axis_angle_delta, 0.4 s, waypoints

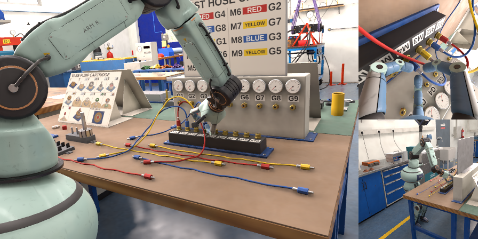R 594 -79 889, 53 61 -59, 39 44 81, 22, tips 0 -19 132, 16 9 132, -16 9 132. Base. Camera -315 -592 1179, 80 55 -25, 55 -83 -9

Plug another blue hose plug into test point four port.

position: -1.8 -2.5 1.6; rotation: -0.85 0.37 0.38 1.9; gripper: 2.2; thumb: 0.0 0.1 0.0; index: 0.0 0.0 0.0; middle: 0.0 0.0 0.0
